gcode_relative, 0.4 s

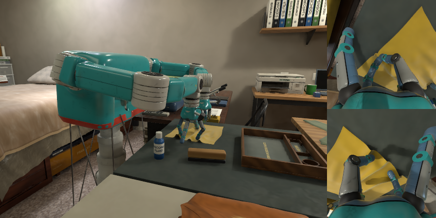R 415 -30 797, 0 0 -100, -99 10 0, 46, tips 0 -29 123, 95 0 110, 0 30 124, -94 0 111. L 424 177 793, 0 0 -100, 100 -9 0, 0, tips 0 2 121, 76 0 122, 0 -6 120, -77 0 122. Base. Camera 589 -802 1095, -34 91 -23, 93 36 0

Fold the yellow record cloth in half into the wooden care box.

T1 G91 G1 X-5.3 Y1.9 Z-1.8 A0.0 B0.0 C0.0 S47.3
T1 M100 (thumb) 0.0 1.2 0.6
T1 M100 (middle) 0.0 -5.8 -0.2
T2 G91 G1 X0.0 Y0.0 Z0.0 A0.0 B0.0 C0.0 S0.2
